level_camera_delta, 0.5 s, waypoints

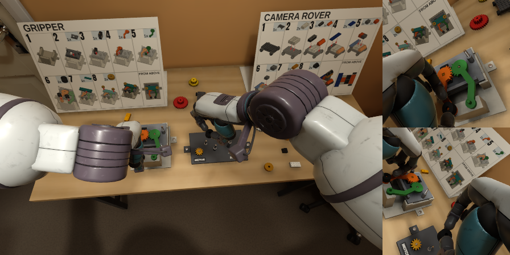R 52 451 240, 0 100 0, -67 0 74, 5, tips 25 38 133, 28 72 135, 9 55 79. L -155 522 199, -2 99 -14, 25 -13 -96, 14, tips 25 -31 134, 27 -77 136, 9 -55 81. Base. Camera 601, 0 87 49, 100 0 0

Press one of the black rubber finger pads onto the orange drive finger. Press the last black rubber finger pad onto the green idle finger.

R415519481501524501495t500508497i501492496m500500500 L452452503505528499515t499508499i498486499m500501511 B500500500
